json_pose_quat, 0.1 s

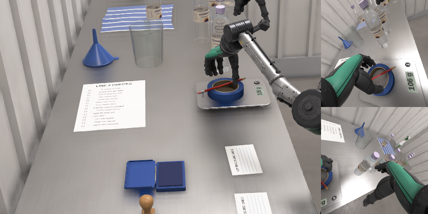R 450 88 208, 0 0 -100, 100 0 0, 96, tips 15 -12 123, 21 106 124, 4 106 125, -13 107 122, -28 104 102. L 407 262 76, -3 -10 -99, -96 27 0, 72, tips 15 -5 125, 21 -88 125, 4 -94 125, -12 -95 122, -27 -89 109. Camera -527 1399 827, 64 -58 -50, -70 -71 -7
{"right": {"position": [0.450, 0.088, 0.208], "rotation": [0.000, -0.707, -0.707, 0.000], "gripper": 0.096, "thumb": [0.015, -0.012, 0.123], "index": [0.021, 0.106, 0.124], "middle": [0.004, 0.106, 0.125], "ring": [-0.013, 0.107, 0.122], "little": [-0.028, 0.104, 0.102]}, "left": {"position": [0.407, 0.262, 0.076], "rotation": [0.041, 0.603, -0.796, 0.033], "gripper": 0.072, "thumb": [0.015, -0.005, 0.125], "index": [0.021, -0.088, 0.125], "middle": [0.004, -0.094, 0.125], "ring": [-0.012, -0.095, 0.122], "little": [-0.027, -0.089, 0.109]}}

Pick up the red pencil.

{"left": {"position": [0.408, 0.262, 0.068], "rotation": [0.042, 0.596, -0.801, 0.033], "gripper": 0.051, "thumb": [0.015, -0.017, 0.125], "index": [0.021, -0.076, 0.125], "middle": [0.004, -0.082, 0.125], "ring": [-0.013, -0.084, 0.122], "little": [-0.027, -0.078, 0.109]}}
